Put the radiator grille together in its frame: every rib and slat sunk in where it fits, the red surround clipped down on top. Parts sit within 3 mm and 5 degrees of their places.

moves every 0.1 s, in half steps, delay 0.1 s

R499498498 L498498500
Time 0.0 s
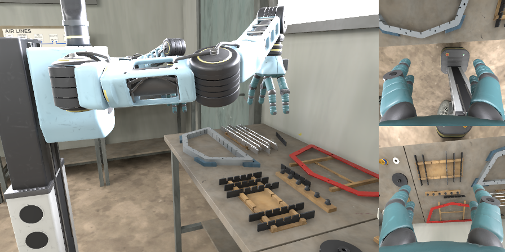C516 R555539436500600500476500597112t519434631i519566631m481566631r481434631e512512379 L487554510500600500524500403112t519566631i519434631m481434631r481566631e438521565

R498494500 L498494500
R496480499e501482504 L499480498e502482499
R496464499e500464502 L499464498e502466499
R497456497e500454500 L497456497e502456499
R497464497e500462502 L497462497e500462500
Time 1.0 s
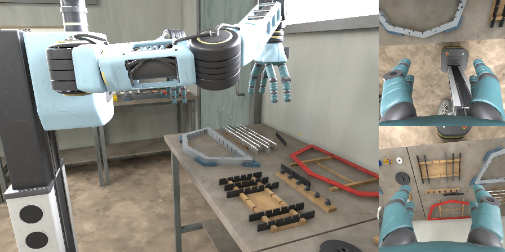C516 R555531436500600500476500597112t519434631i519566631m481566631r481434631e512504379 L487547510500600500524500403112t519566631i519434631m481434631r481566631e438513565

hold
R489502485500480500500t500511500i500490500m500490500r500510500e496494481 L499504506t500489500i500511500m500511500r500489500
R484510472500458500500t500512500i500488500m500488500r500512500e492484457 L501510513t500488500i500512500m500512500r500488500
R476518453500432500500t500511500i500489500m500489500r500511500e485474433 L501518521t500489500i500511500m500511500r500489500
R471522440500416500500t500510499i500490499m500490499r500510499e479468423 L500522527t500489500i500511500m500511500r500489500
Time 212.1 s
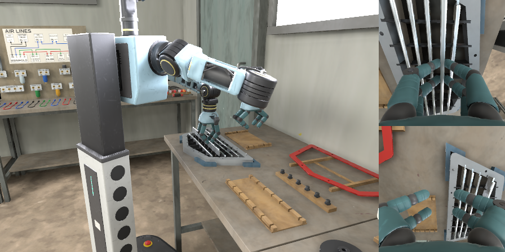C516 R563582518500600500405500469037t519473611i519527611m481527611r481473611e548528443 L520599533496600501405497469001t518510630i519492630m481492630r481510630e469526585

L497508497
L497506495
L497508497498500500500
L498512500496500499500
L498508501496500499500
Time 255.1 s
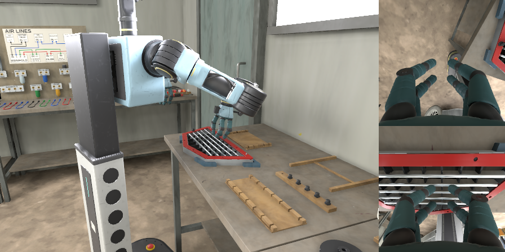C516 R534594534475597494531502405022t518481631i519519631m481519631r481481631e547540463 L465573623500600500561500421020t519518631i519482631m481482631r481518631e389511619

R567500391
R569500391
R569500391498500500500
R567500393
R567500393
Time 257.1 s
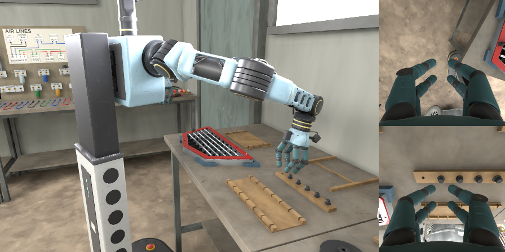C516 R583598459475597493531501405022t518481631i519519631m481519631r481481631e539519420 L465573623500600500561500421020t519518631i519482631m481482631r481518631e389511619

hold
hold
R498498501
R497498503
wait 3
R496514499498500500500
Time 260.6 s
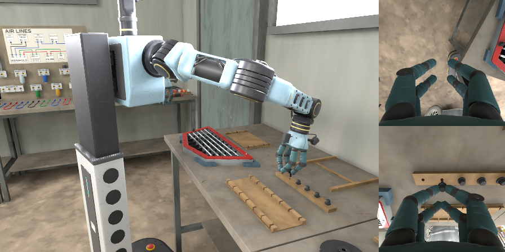C516 R582599460476597492531500405007t518490630i519513630m481504631r481494630e539520420 L465573623500600500561500421020t519518631i519482631m481482631r481518631e389511619

R462470581
R452490606
R448496613t500510496i500484493m500484491r500514492
R448498615t500506498i500490496m500490495r500509496
R446498613t500504499i500492497m500492496r500507497e526532556
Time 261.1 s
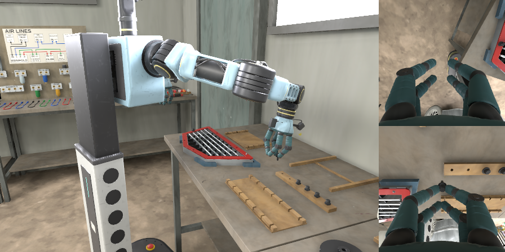C516 R575592478476597491531499405007t518490630i519513630m481504631r481494630e542522424 L465573623500600500561500421020t519518631i519482631m481482631r481518631e389511619

R446498613
R447498611t500506498i500491497m500491496r500508496
R448498613i500492497
R448500613r500508497
R448500613
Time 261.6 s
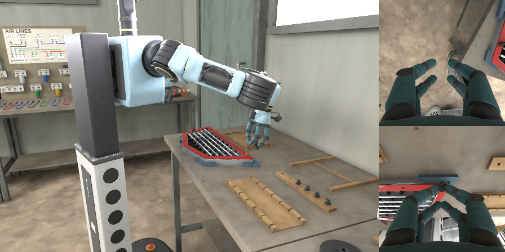C516 R563592504476597491531499405008t518489631i519513631m481505631r481493630e547530439 L465573623500600500561500421020t519518631i519482631m481482631r481518631e389511619

R449500611i500491496r500509496
R449498611t500507497i500489496m500489495r500511495
R447498611t500509496i500487494m500487493r500513493
R447498611t500510496i500485494m500485492r500514493
R449498611t500511496i500483493m500483491r500516492
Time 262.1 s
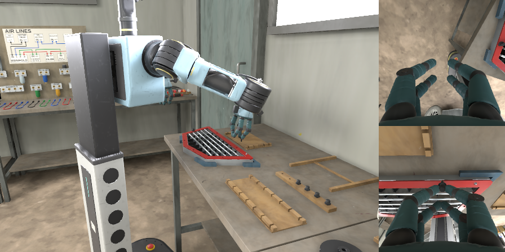C516 R551592530475597491531499405007t518490631i519513630m481504631r481493631e549537460 L465573623500600500561500421020t519518631i519482631m481482631r481518631e389511619

R449498611t500512495i500481492m500482490r500518491
R448498613
R448498613
R449498609i500481491
R453500602
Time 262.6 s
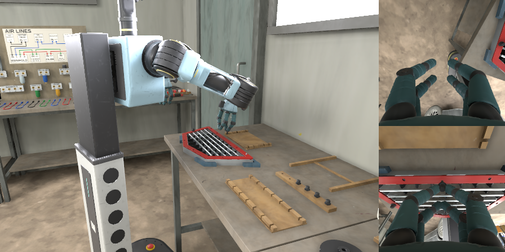C516 R539592557475596491531499405006t518490631i519512631m481504631r481493630e544538485 L465573623500600500561500421020t519518631i519482631m481482631r481518631e389511619

R458504589
R470514563
R483522535504500499500
R495520513
hold
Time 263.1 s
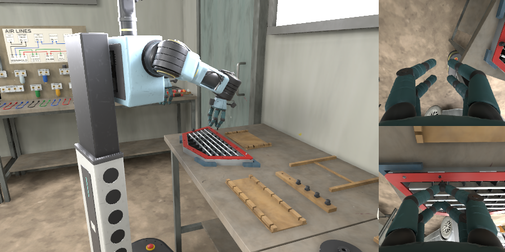C516 R530594575475596491531499405006t518490631i519512631m481504631r481493630e534535504 L465573623500600500561500421020t519518631i519482631m481482631r481518631e389511619

Rt500510496i500484493m500484492r500515493
R499500496t500506498i500490496m500490495r500509496
Rt500504498i500492497m500492496r500507497
Rt500505498
hold
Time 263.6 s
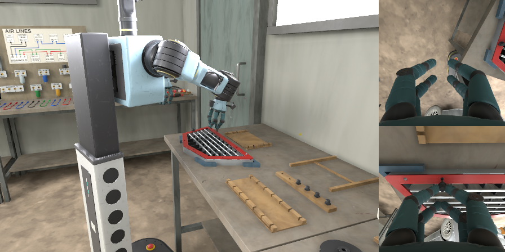C516 R530596576476597492531500405007t518489631i519513631m481504631r481493631e534536504 L465573623500600500561500421020t519518631i519482631m481482631r481518631e389511619

hold
R501498496
R501498494
hold
hold
hold
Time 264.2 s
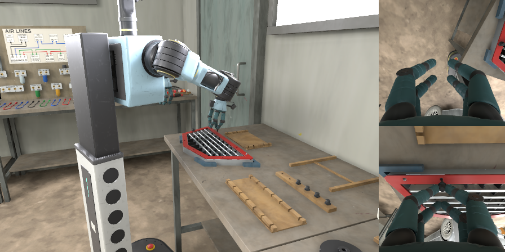C516 R531596575476597492531500405007t518489631i519513631m481504631r481493631e534536504 L465573623500600500561500421020t519518631i519482631m481482631r481518631e389511619

R500506498
R500512500502500500500
R500514500
R499510498
R497508497
R495506497
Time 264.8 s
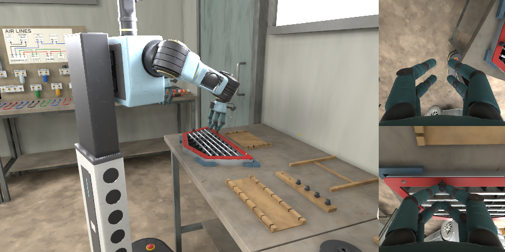C516 R531598576475597493531501405007t518489631i519513631m481504631r481493631e533536504 L465573623500600500561500421020t519518631i519482631m481482631r481518631e389511619

hold
hold
R499500496
hold
hold
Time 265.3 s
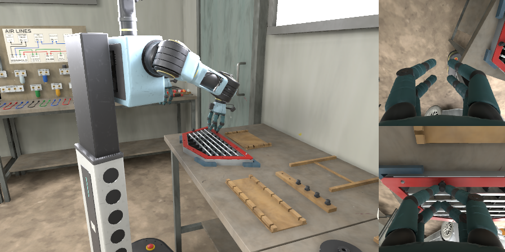C516 R530599576475597493531501405007t518489631i519513631m481504631r481493631e533537504 L465573623500600500561500421020t519518631i519482631m481482631r481518631e389511619

R500506498
R500514498
R500512498
hold
hold
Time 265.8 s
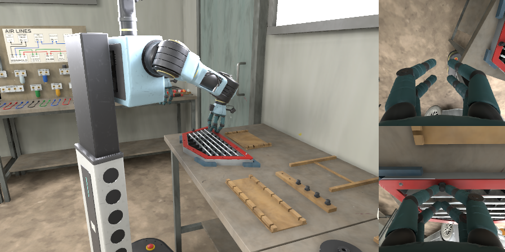C516 R530601576475597493531501405007t518489631i519513631m481504631r481493631e532537504 L465573623500600500561500421020t519518631i519482631m481482631r481518631e389511619

hold
Rt500503499i500496498m500496498r500504498
Rt499500500i500499500m500501500r500501500
Rt500498500i500502500m500502500r500498500
Rt500496500i500504500m500504500r500496500
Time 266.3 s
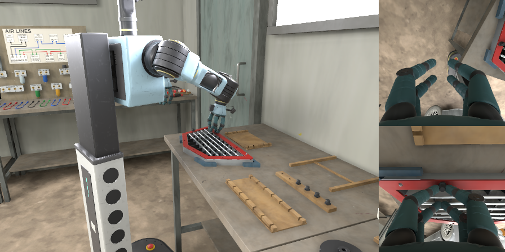C516 R530601576475597493531501405008t518489631i519513631m481505631r481492631e532537504 L465573623500600500561500421020t519518631i519482631m481482631r481518631e389511619

Rt501491500i500509500m500512500r500490500
Rt500494500i500507500m500512500
Ri500502500r500493500
hold
R499492496i500498500
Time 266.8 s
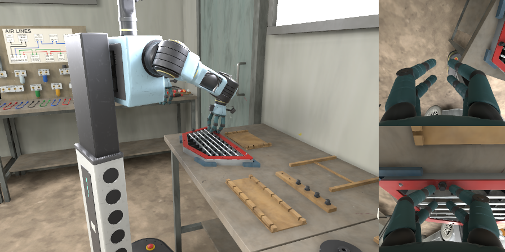C516 R530601576475597493531501405024t518481631i519521631m481517631r481483631e532537504 L465573623500600500561500421020t519518631i519482631m481482631r481518631e389511619

R501478494
R506472485
R511480472
R512496468
R510508478
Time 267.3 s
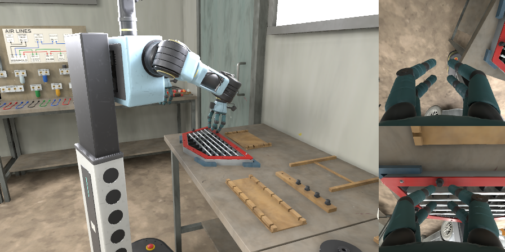C516 R531597574476597493531501405022t518481631i519519631m481519631r481481631e535537502 L465573623500600500561500421020t519518631i519482631m481482631r481518631e389511619

R505512489
hold
R498502500
R497494505t501500500
R492492515
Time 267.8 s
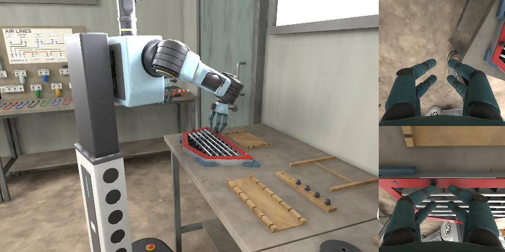C516 R532598571475597493531502405022t518481631i519519631m481519631r481481631e536538499 L465573623500600500561500421020t519518631i519482631m481482631r481518631e389511619

R489498522
R489510518
R493520511
R498520501
R500514498
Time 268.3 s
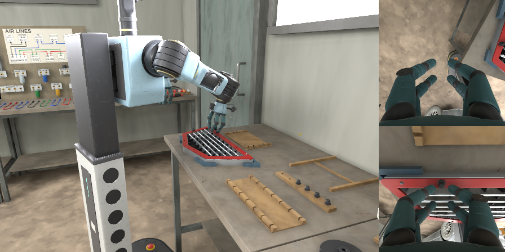C516 R531600576475597493531501405022t519481631i519519631m481519631r481481631e533537504 L465573623500600500561500421020t519518631i519482631m481482631r481518631e389511619

hold
hold
hold
Rt500505500i500495500m500495500r500505500
hold
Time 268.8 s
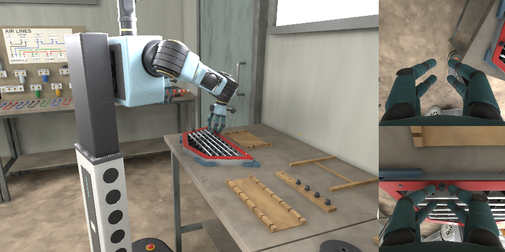C516 R531601576475597493531501405022t519481631i519519631m481519631r481481631e532537505 L465573623500600500561500421020t519518631i519482631m481482631r481518631e389511619

Rt500505500m500495500r500505500
Rt500505500i500495500m500495500r500505500
Rt500505500i500495500m500495500r500505500
Rt499500500i500495500m500495500r500505500
Ri500494500m500495500r500505500
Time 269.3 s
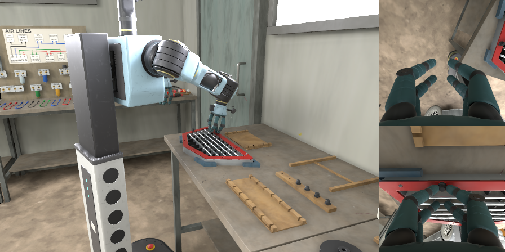C516 R531601576476597493531501405010t519488631i519515631m481511631r481489631e532537505 L465573623500600500561500421020t519518631i519482631m481482631r481518631e389511619

Ri500494500m500495500r500505500
Ri500493499m500495500r500505500
R499502498t500504499i500495498m500497499r500503499
Rt501507497i500491496m500493496r500507496
hold
Rt500507498i500490496m500492496r500507496
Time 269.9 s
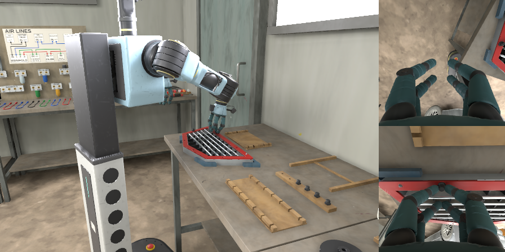C516 R531601576476597493531501405009t518488631i519513632m481506631r481494631e532537505 L465573623500600500561500421020t519518631i519482631m481482631r481518631e389511619

R499498498r500507497
hold
R499496498
Rt500504499i500493498m500495498r500505498
Rt500503499m500496499r500504499
hold
Rm500496498r500504498
Rt500503499i500494498m500497498r500503498
Rt500501499i500498499m500499499r500501499
Rt500499500i500501500m500501500r500499500
Rt500497500i500503500m500503500r500497500
Rt500495500i500505500m500505500r500495500
Rt500493500i500508499m500511500r500489500
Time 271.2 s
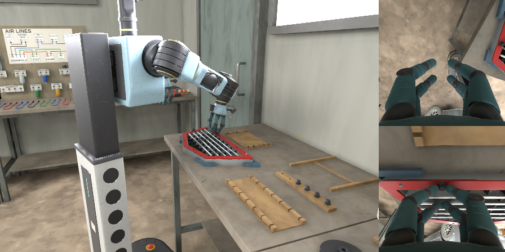C516 R531601576475597493531501405013t518486631i519515632m481509631r481492631e533537504 L465573623500600500561500421020t519518631i519482631m481482631r481518631e389511619

Rt500495500i500504499
Rt500498500i500501499
R501496496
R502476492i500499500
R504458483
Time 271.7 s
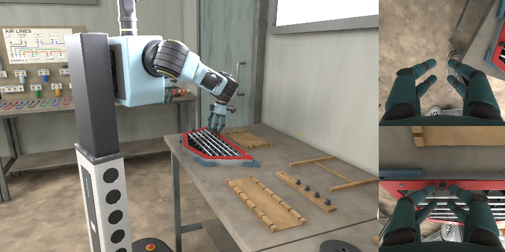C516 R531601576475597493531501405023t518481631i519520631m481518631r481482631e533537504 L465573623500600500561500421020t519518631i519482631m481482631r481518631e389511619

R520458451
R534472418
R546488394e549516401
R548496384e540516394
R549500382
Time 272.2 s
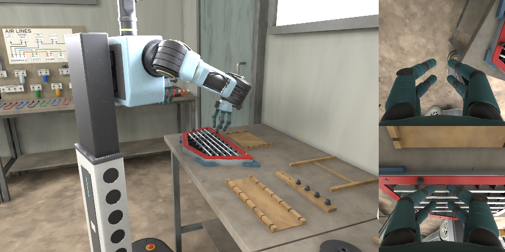C516 R536594564476597494531502405022t518481631i519519631m481519631r481481631e542537491 L465573623500600500561500421020t519518631i519482631m481482631r481518631e389511619

R549500382
R549500382
R549500382
R549502380
R549502382
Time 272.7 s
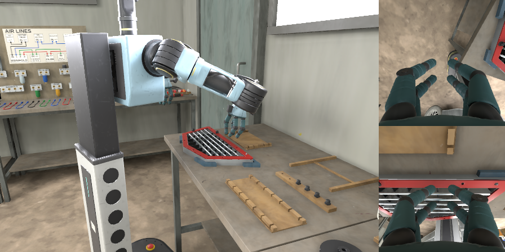C516 R549594535476597494531502405022t518481631i519519631m481519631r481481631e548538466 L465573623500600500561500421020t519518631i519482631m481482631r481518631e389511619

R551502383
R551500383
R549500382
R549500382
R548498384498500500500
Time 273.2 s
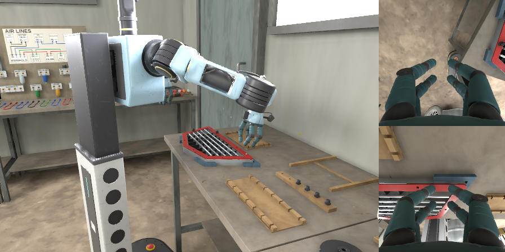C516 R560594509475597494531502405022t518481631i519519631m481519631r481481631e548532443 L465573623500600500561500421020t519518631i519482631m481482631r481518631e389511619

R548500384
R548500386
R548500386
R548498386
R546498386
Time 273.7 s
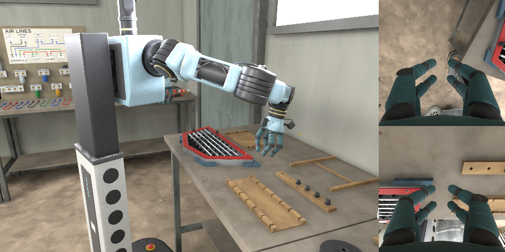C516 R572594483475597493531501405022t518481631i519519631m481519631r481481631e543524427 L465573623500600500561500421020t519518631i519482631m481482631r481518631e389511619

R548498384
R546500386
R544502393
R539508407
R529516431
